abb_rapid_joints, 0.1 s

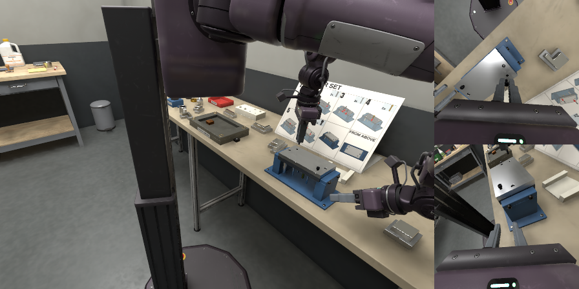R joints 78 41 -130 74 -28 58 -144, 409 -167 66, -39 72 -57, 92 28 -28, 26. L joints 86 22 -106 108 -75 -9 158, 382 46 148, 0 0 -100, 29 96 0, 9. Torso joints 913. Base. Camera -7 -592 510, 13 86 -49, 99 -15 1
T_ROB_R: MoveAbsJ [78.4,41.1,-130.4,73.5,-27.9,57.5,-143.6], vmax, fine, tool0;
T_ROB_R: g_MoveTo 25.8;
T_ROB_L: MoveAbsJ [86.2,22.2,-105.5,107.6,-74.9,-8.6,157.7], vmax, fine, tool0;
T_ROB_L: g_MoveTo 8.5;
Set_torso [912.5];
Set_base [0.0,0.0,0.0];

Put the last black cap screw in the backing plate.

T_ROB_L: MoveAbsJ [85.6,22.3,-105.9,107.6,-74.2,-9.8,157.9], vmax, fine, tool0;
T_ROB_L: g_MoveTo 0.0;
Set_base [-0.1,-0.2,0.0];
